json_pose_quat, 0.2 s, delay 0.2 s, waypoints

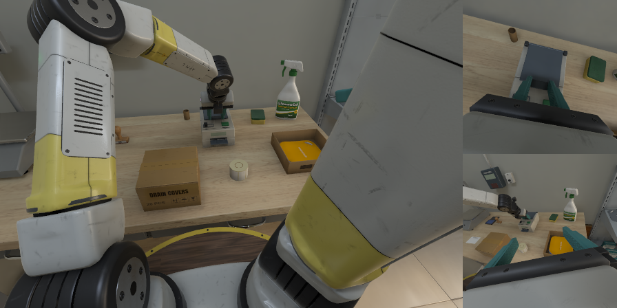R 347 -353 342, 83 34 -45, 39 -92 2, 110. L 726 -70 103, 58 1 -82, 0 -100 -1, 40. Camera -51 -14 514, 78 -12 -62, -15 -99 0
{"right": {"position": [0.347, -0.353, 0.342], "rotation": [0.094, -0.833, -0.173, -0.517], "gripper": 0.110}, "left": {"position": [0.726, -0.070, 0.103], "rotation": [0.004, -0.953, 0.001, -0.302], "gripper": 0.040}}

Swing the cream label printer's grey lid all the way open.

{"right": {"position": [0.347, -0.354, 0.342], "rotation": [0.094, -0.833, -0.174, -0.517]}, "left": {"position": [0.733, -0.071, 0.137], "rotation": [-0.002, -0.954, 0.001, -0.300], "gripper": 0.036}}
